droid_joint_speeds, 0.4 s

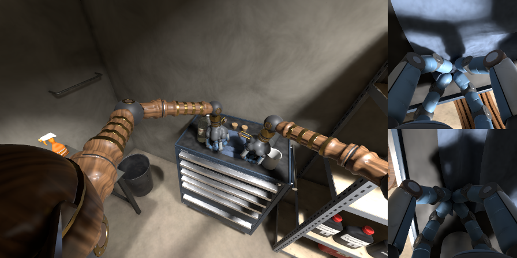R joints 23 80 -99 77 88 -71 100, 769 -14 973, 0 18 -98, 70 -70 -12, 12, tips 0 -17 173, 13 0 172, 1 14 172, -13 -1 172. L joints 37 82 -101 81 92 -72 167, 768 172 974, -3 -17 -98, 57 -81 12, 16, tips 0 20 175, 15 1 172, -1 -15 173, -16 0 173. Torso joints 445. Camera 117 36 1697, 69 32 -66, 42 -91 0

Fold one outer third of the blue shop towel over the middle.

[0.01, 0.00, 0.01, 0.00, 0.00, -0.01, -0.01, 1.00, 0.000, 0.004, 0.000, -0.003, 0.001, 0.001, 0.000, -0.007, -0.001, 0.006, 0.001, -0.001, 0.00, 0.00, 0.01, -0.02, 0.01, -0.01, -0.02, 0.96, 0.000, -0.005, 0.000, -0.004, -0.002, -0.001, -0.002, 0.007, -0.001, 0.005, 0.000, 0.000, 0.000]
